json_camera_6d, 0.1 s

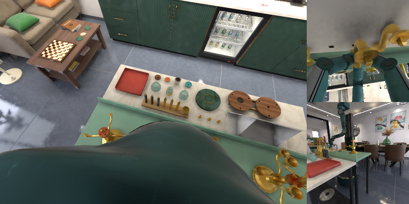R 267 292 852, 0 -21 98, -73 -67 -14, 11, tips 0 -10 153, 8 4 153, -20 11 153. Base. Camera 1719, 0 -46 -89
{"arm": {"position": [0.267, 0.292, 0.852], "rotation": [-0.682, 0.715, 0.153, -0.731, -0.667, -0.142], "gripper": 0.011, "thumb": [0.000, -0.010, 0.153], "index": [0.008, 0.004, 0.153], "middle": [-0.020, 0.011, 0.153]}, "base": [0.000, 0.000, 0.000]}

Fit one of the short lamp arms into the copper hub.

{"arm": {"position": [0.267, 0.292, 0.851], "rotation": [-0.682, 0.715, 0.153, -0.731, -0.667, -0.142], "gripper": 0.007, "thumb": [0.000, -0.006, 0.152], "index": [0.009, 0.004, 0.152], "middle": [-0.019, 0.011, 0.152]}, "base": [0.000, 0.000, 0.000]}
